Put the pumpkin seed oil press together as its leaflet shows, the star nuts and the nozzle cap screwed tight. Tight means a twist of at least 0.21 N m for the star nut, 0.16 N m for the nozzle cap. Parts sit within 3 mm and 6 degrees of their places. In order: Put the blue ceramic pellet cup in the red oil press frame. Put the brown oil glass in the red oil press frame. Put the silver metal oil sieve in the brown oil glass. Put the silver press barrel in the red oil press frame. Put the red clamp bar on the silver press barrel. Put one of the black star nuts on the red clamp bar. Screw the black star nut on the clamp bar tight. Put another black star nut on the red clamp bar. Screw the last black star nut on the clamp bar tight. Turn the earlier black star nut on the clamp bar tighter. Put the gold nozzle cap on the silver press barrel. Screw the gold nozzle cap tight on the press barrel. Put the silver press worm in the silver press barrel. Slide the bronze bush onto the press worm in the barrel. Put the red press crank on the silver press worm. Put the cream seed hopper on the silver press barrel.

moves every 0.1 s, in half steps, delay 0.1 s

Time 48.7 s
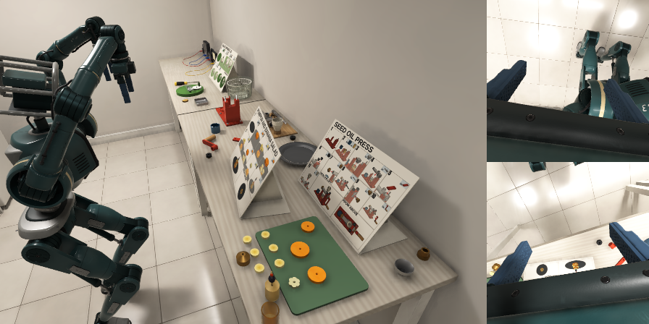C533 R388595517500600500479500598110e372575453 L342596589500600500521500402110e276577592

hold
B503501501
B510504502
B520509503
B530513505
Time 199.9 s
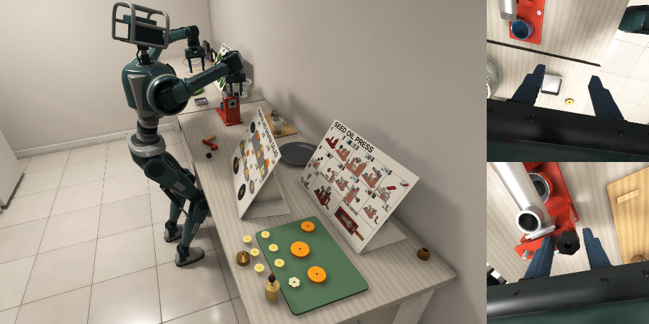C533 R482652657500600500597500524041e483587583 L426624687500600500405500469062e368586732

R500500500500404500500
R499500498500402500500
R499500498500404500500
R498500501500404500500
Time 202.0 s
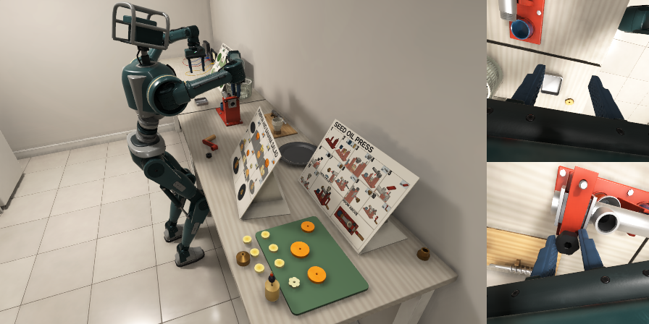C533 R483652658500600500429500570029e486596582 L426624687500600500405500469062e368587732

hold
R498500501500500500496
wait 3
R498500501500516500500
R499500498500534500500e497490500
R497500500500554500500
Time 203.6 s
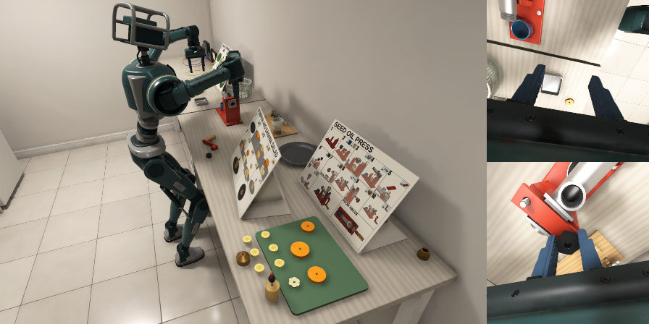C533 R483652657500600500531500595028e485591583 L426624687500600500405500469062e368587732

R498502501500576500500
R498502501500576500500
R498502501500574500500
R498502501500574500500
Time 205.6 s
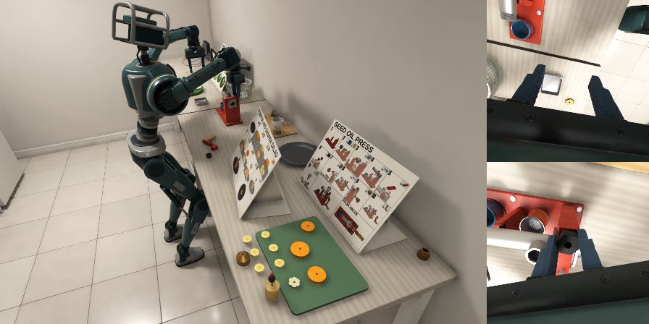C533 R482652658500600500565500424028e480581584 L426624687500600500405500469062e368586732

R498502501500574500500e489482506
R498502501500574500500
R498502501500576500500
R498502501500576500500
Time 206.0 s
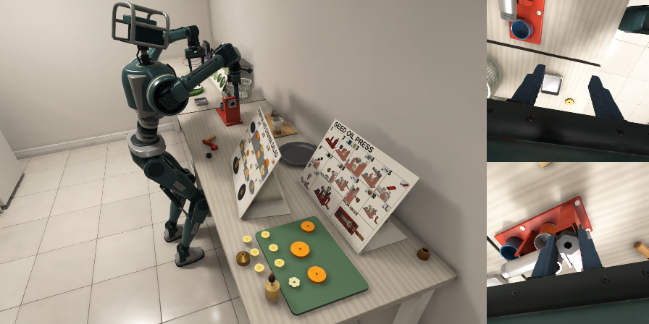C533 R482652658500600500505500400028e478578585 L426624687500600500405500469062e368586732

R498502501500576500500
R500502500500576500500
R500502500500574500500
R498502501500574500500
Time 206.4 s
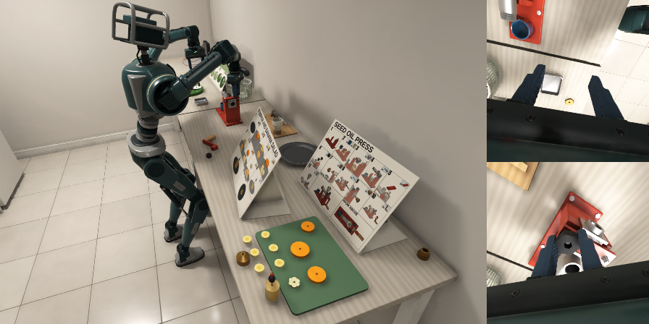C533 R482652658500600500449500414028e476574586 L426624687500600500405500469062e368586732

R498502501500574500500e480478510
R500502500500572500500
R500502500500560500500
R500502500500542500500
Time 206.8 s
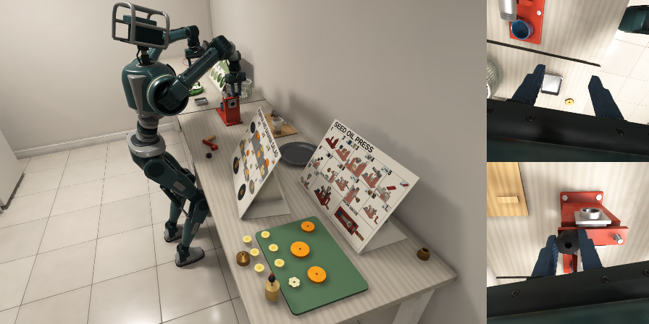C533 R482652658500600500411500455028e472570588 L425624687500600500405500469062e368587732

R500502500500522500500
hold
hold
R500502500500500500515
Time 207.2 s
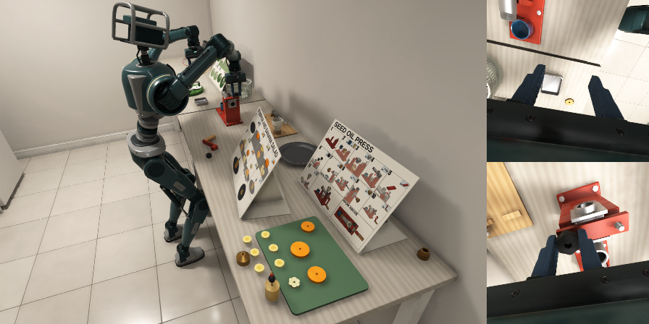C533 R483652658500600500404500474028e471569589 L426624687500600500405500469062e368586732

R500502500500500500513
hold
hold
hold
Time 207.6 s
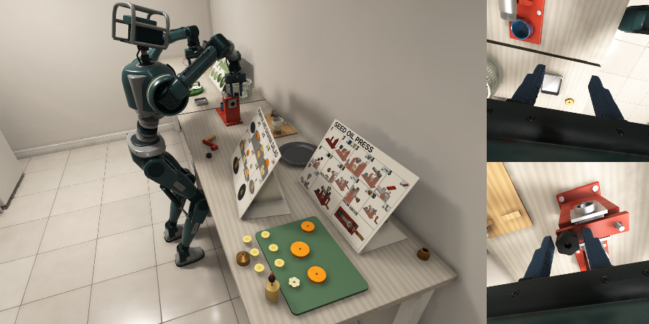C533 R483653658500600500403500474041e471569589 L426624687500600500405500469062e368587732

hold
R500498500500478500500
R500498500500454500500
R501500502500430500500
R503500500500412500500
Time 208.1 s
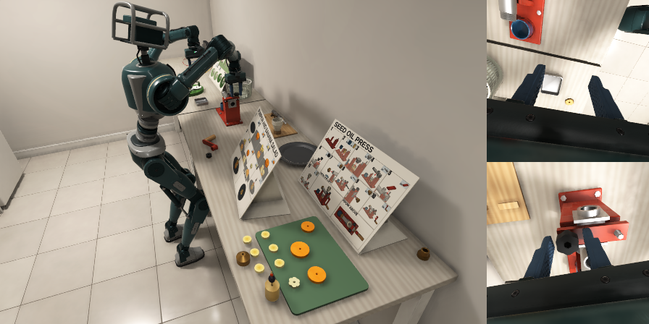C533 R482652658500600500413500451041e472570588 L426624687500600500405500469062e368586732

R501500502500406500500
R500500500500404500500
R498500501500404500500
R498500501502402499500
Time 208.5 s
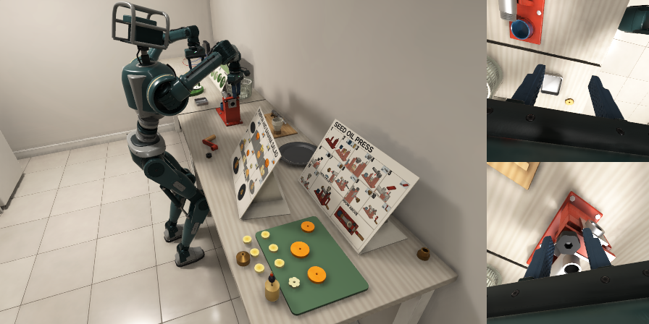C533 R482652658500600500467499406041e476575586 L426624687500600500405500469062e368586732

R501500502500402500500
R500500500500404500500
R500500500500404500500e509514496
R498502501500402500500
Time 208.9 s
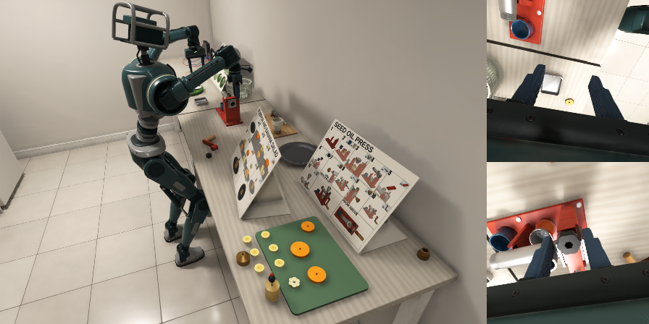C533 R482652658500600500532500405041e479580585 L426624687500600500405500469062e368586732

R500500503500402500500
R500500500500404500500
R500500500500404500500
R500500500500404500500
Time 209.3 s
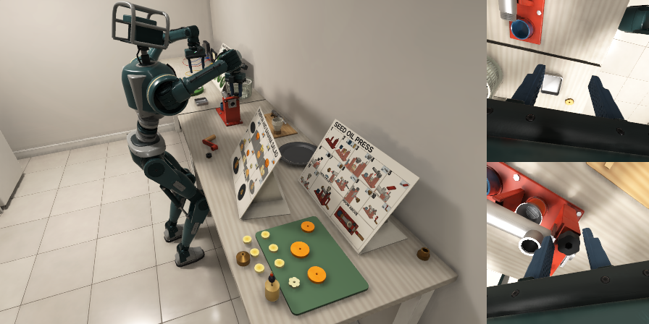C533 R482652658500600500588500452041e481584584 L426624687500600500405500469062e368586732

R500500500500402500500e505512496
R500500500500402500500
R497500500500402500500
R499500498500404500500
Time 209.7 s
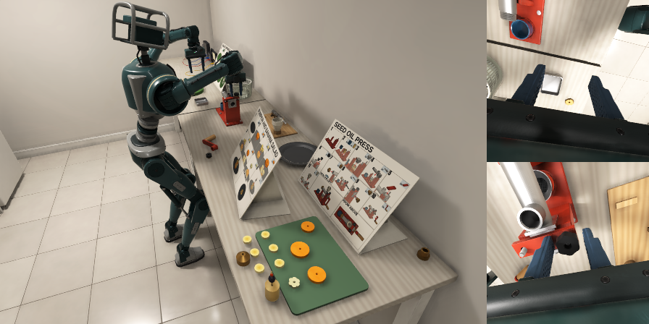C533 R482652657500600500594500533041e483587583 L426624687500600500405500469062e368587732

R500500500500404500500
R500498500500404500500
R499500498500402500500e503508498
R500500497500402500500
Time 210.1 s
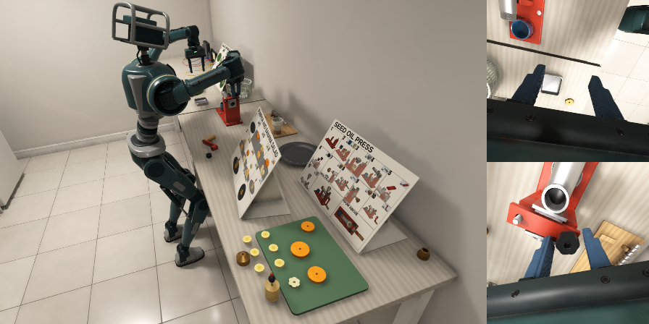C533 R482652657500600500547500588041e484591583 L426624687500600500405500469062e368587732

R502500499500402500500
R500502500498404501500
R500502500498404501500
R500500500500406500500
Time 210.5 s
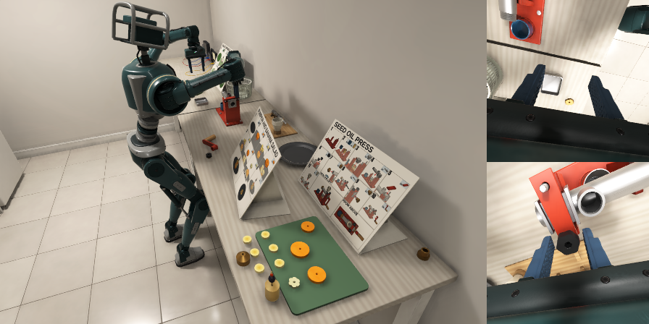C533 R483652657500600500474500597041e485594582 L426624687500600500405500469062e368587732

R500500500500424500500e502502499
R500500500500444500500
R500500500500472500500
R500500500500492500500
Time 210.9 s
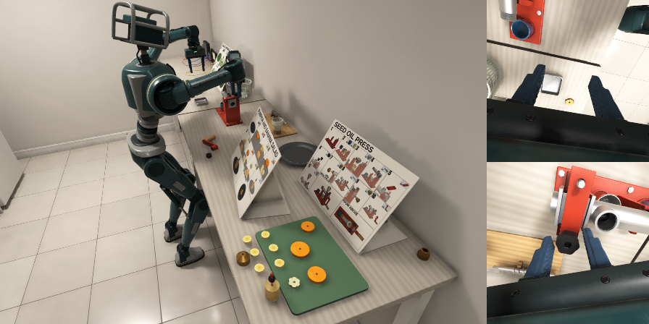C533 R483652658500600500430500571041e486595582 L426624687500600500405500469062e368586732

hold
hold
R500500500500500500496
hold
R500500500500500500496
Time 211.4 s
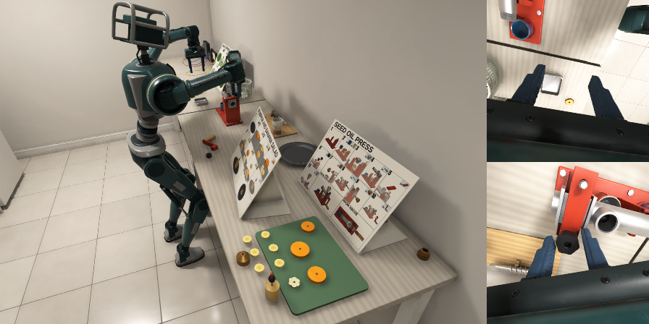C533 R483652658500600500429500570037e486595582 L426624687500600500405500469062e368586732

hold
R500500500500500500496
hold
R500500500500500500496
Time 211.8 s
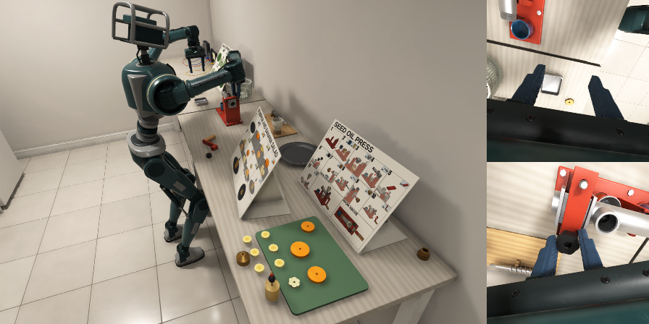C533 R483652657500600500429500570029e486595582 L426624687500600500405500469062e368586732

hold
R500500500500500500496
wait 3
R500500500500516500500
R498500501500536500500
R498500501500554500500
R498500501500568500500
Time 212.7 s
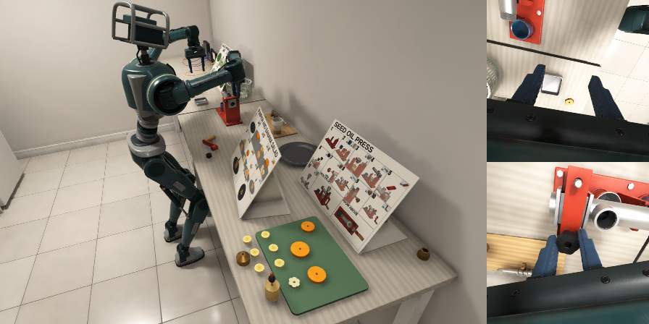C533 R483652657500600500439500579028e486595582 L426624687500600500405500469062e368586732

R498500501500574500500
R498500501500574500500
R498500501500576500500e496486501
R498500501500576500500
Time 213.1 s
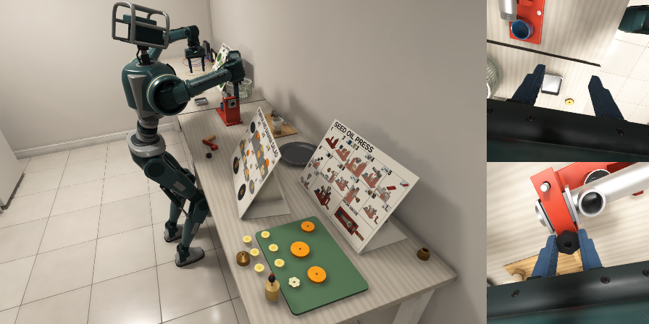C533 R483652657500600500481500598028e485594582 L426624687500600500405500469062e368586732

R498500501500576500500
R498500501500574500500
R498500501500574500500
R498500501500576500500
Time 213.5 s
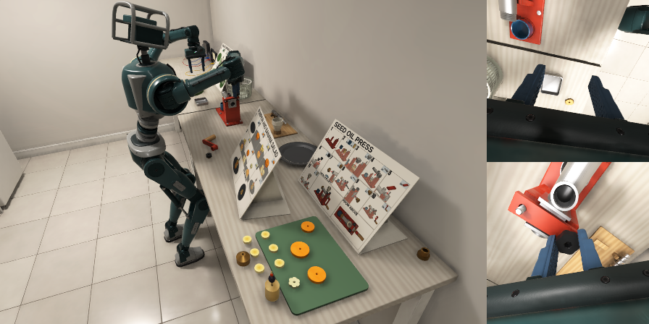C533 R483652657500600500545500589028e485591583 L426624687500600500405500469062e368586732

R498500501500576500500e492484503
R498500501500574500500
R498500501500574500500
R498500501500574500500
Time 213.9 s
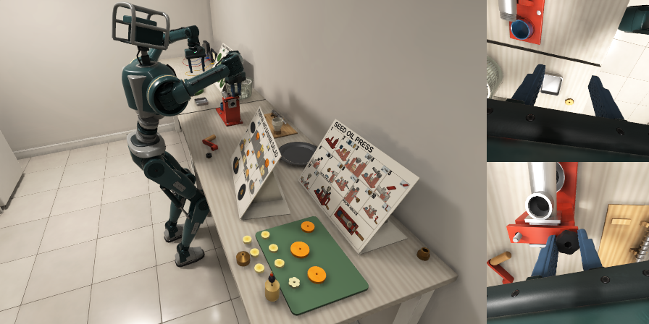C533 R482652657500600500587500550028e483588583 L426624687500600500405500469062e368587732

R498500501500576500500
R498500501500574500500
R498500501500560500500
R498500501500542500500
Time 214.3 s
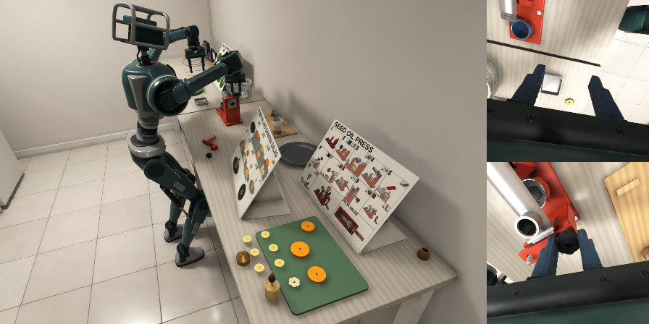C533 R482652657500600500600500501028e483586583 L426624687500600500405500469062e368587732

R498500501500522500500
hold
hold
R498500501500514500500
